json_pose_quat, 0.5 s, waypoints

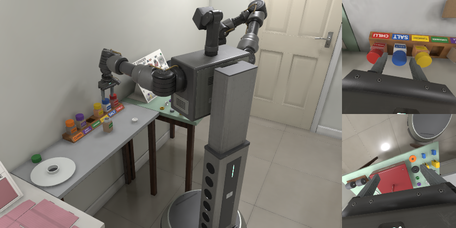R 371 -369 262, 0 0 -100, -31 95 0, 110. L 694 274 138, 13 4 -99, -26 97 0, 60. Base. Camera -905 927 996, 70 -51 -51, -59 -81 0
{"right": {"position": [0.371, -0.369, 0.262], "rotation": [0.000, -0.157, 0.988, 0.002], "gripper": 0.110}, "left": {"position": [0.694, 0.274, 0.138], "rotation": [0.065, -0.130, 0.989, 0.010], "gripper": 0.060}, "base": [0.000, 0.000, 0.000]}

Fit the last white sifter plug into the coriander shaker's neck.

{"left": {"position": [0.600, 0.223, 0.112], "rotation": [0.027, -0.014, 1.000, 0.002]}}
